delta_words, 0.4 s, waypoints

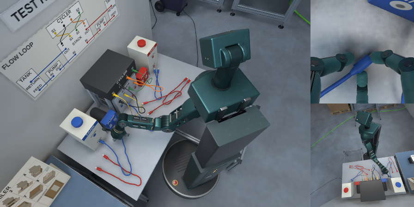R -316 1217 471, -8 97 24, 66 -13 74, 29, tips 0 -23 152, 21 12 152, -19 11 152. Base. Camera 2055, -6 86 50, 100 6 0

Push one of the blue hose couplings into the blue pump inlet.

R right 1 down 3 near 2 tipaway 1 close 7t500505500i499499500m505497500 B500500500
